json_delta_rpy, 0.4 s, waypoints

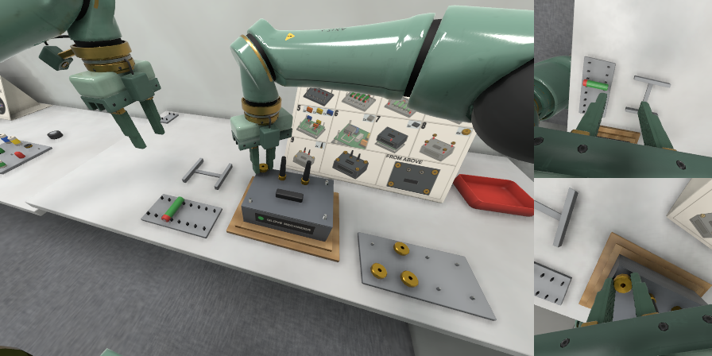R 536 116 916, 1 0 -100, 65 -76 0, 23. L 479 342 992, 0 0 -100, 100 0 0, 45. Base. Camera 235 22 1186, 68 19 -70, 27 -96 0

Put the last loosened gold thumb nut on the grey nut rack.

{"right": {"position": {"x": -0.2, "y": 0.2, "z": 0.4}, "rotation": {"roll": 0.0, "pitch": 0.1, "yaw": 28.2}, "grip": 0.18}, "left": {"position": {"x": -0.2, "y": -0.3, "z": 0.2}}, "base": {"forward": 0.2, "left": -0.2, "turn_left": 0.0}}
